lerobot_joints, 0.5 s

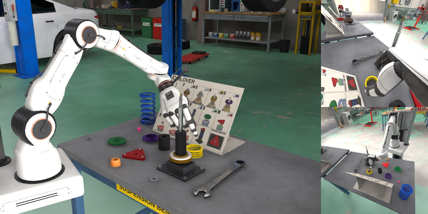R joints -15 31 93 -74 89 139, 683 -42 847, 43 -25 -86, -50 -87 0, 64, tips 21 8 176, 21 125 178, 9 62 105, -14 57 94, -31 55 84. Torso joints 380. Camera -114 -1214 1391, 46 83 -31, 87 -49 -2
{"j1.pos": -14.7, "j2.pos": 30.6, "j3.pos": 92.5, "j4.pos": -73.8, "j5.pos": 89.0, "j6.pos": 139.3, "grip.pos": 47, "thumb_x.pos": 21.3, "thumb_y.pos": 8.2, "thumb_z.pos": 176.3, "index_x.pos": 21.2, "index_y.pos": 124.5, "index_z.pos": 178.0, "middle_x.pos": 9.1, "middle_y.pos": 62.0, "middle_z.pos": 105.1, "ring_x.pos": -13.9, "ring_y.pos": 57.1, "ring_z.pos": 93.7, "little_x.pos": -30.5, "little_y.pos": 55.1, "little_z.pos": 84.4, "t1.pos": 380.0}

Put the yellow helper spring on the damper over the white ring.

{"j1.pos": -14.7, "j2.pos": 37.2, "j3.pos": 87.8, "j4.pos": -72.6, "j5.pos": 93.2, "j6.pos": 143.4, "grip.pos": 47, "thumb_x.pos": 21.4, "thumb_y.pos": 8.0, "thumb_z.pos": 176.3, "index_x.pos": 21.3, "index_y.pos": 124.7, "index_z.pos": 178.0, "middle_x.pos": 9.1, "middle_y.pos": 62.0, "middle_z.pos": 104.8, "ring_x.pos": -13.9, "ring_y.pos": 57.1, "ring_z.pos": 93.6, "little_x.pos": -30.3, "little_y.pos": 55.1, "little_z.pos": 84.4, "t1.pos": 380.1}
